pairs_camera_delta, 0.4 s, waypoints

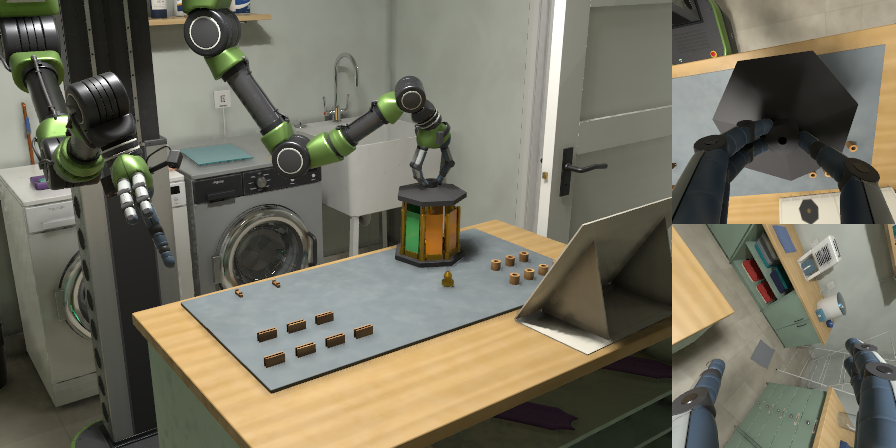R -270 19 1070, 41 78 -47, -8 -49 -87, 126, tips 0 -75 146, 12 74 147, -12 74 147. L 248 -115 1877, -1 95 31, 95 -9 31, 25, tips 0 21 145, 12 -20 146, -12 -21 147. Base. Camera 1573, -2 -95 -32

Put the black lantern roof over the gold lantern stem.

R: position x=+0 y=+0 z=+0 index index_x=+0 index_y=+0 index_z=+0 middle middle_x=+0 middle_y=+0 middle_z=+0 | L: position x=-3 y=-1 z=+0 grip=-15 thumb thumb_x=+0 thumb_y=-23 thumb_z=-10 index index_x=+0 index_y=+18 index_z=-7 middle middle_x=+0 middle_y=+22 middle_z=-9 | base forward=+0 left=+0 turn_left=+0.0
